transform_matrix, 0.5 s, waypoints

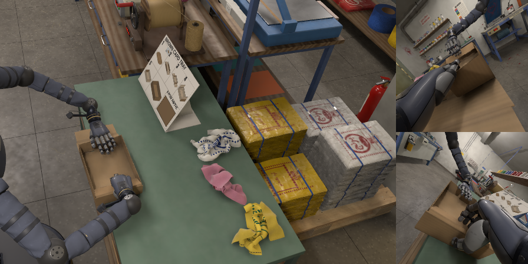R 499 -140 896, -1 41 -91, -1 91 41, 38, tips 15 15 124, 21 68 125, 4 68 125, -12 64 122, -27 66 109. L 485 134 834, -3 -51 -86, -15 85 -50, 27, tips 50 -106 74, 26 -141 100, 4 -154 102, -18 -145 98, -40 -122 86. Base. Camera 313 -1115 2270, 33 62 -72, 93 -36 11
right matrix: -1.000 -0.009 -0.010 0.499 -0.012 0.910 0.414 -0.140 0.005 0.414 -0.910 0.896; gripper: 0.038; thumb: 0.015 0.015 0.124; index: 0.021 0.068 0.125; middle: 0.004 0.068 0.125; ring: -0.012 0.064 0.122; little: -0.027 0.066 0.109
left matrix: -0.988 -0.151 -0.029 0.485 -0.114 0.850 -0.514 0.134 0.102 -0.504 -0.857 0.834; gripper: 0.027; thumb: 0.050 -0.106 0.074; index: 0.026 -0.141 0.100; middle: 0.004 -0.154 0.102; ring: -0.018 -0.145 0.098; little: -0.040 -0.122 0.086
base: 0.000 0.000 0.000

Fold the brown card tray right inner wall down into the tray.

right matrix: -1.000 -0.010 -0.007 0.501 -0.011 0.988 0.152 -0.139 0.005 0.152 -0.988 0.873; gripper: 0.042; thumb: 0.015 0.020 0.124; index: 0.021 0.074 0.126; middle: 0.004 0.074 0.126; ring: -0.012 0.075 0.122; little: -0.027 0.076 0.109
left matrix: -0.988 -0.150 -0.029 0.484 -0.114 0.853 -0.508 0.135 0.101 -0.499 -0.861 0.823; thumb: 0.050 -0.105 0.076; index: 0.026 -0.140 0.100; little: -0.040 -0.121 0.088
base: 0.000 0.000 0.001
